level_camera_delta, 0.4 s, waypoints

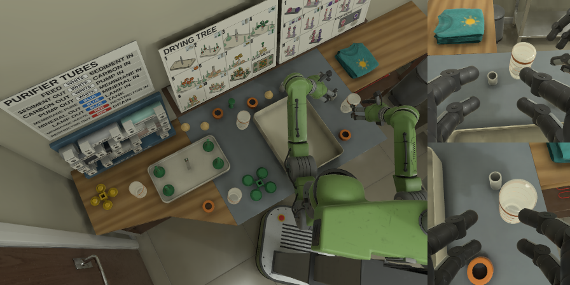R 626 1242 586, -21 81 55, 93 0 36, 41, tips 18 -29 147, 18 28 147, -18 28 147, -18 -28 147. L 476 1178 651, 72 62 32, 41 0 -91, 41, tips 18 28 147, 18 -28 147, -18 -29 147, -18 29 147. Base. Camera 1397, 0 95 33, 100 1 0

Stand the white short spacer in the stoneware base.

R546510451503446503500t500500500i500500500m500500500r500500500 L582542553503517495501t500500500i500500500m500500500r500500500 B500500500
